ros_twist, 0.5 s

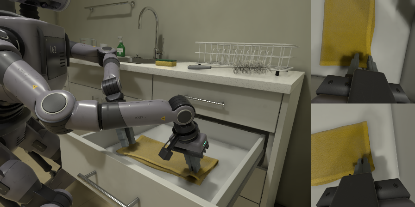R 628 -344 658, 33 22 -92, 72 -69 9, 4. L 429 -188 664, 30 -29 -91, -70 -72 0, 25. Camera 432 -877 998, 13 96 -26, 99 -12 5

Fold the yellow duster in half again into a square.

right_twist: {linear: {x: 0.000, y: 0.000, z: 0.000}, angular: {x: 0.00, y: 0.00, z: 0.00}}
right_gripper: {position: 0.006}
left_twist: {linear: {x: 0.001, y: 0.000, z: -0.034}, angular: {x: 0.00, y: 0.00, z: 0.00}}
left_gripper: {position: 0.025}
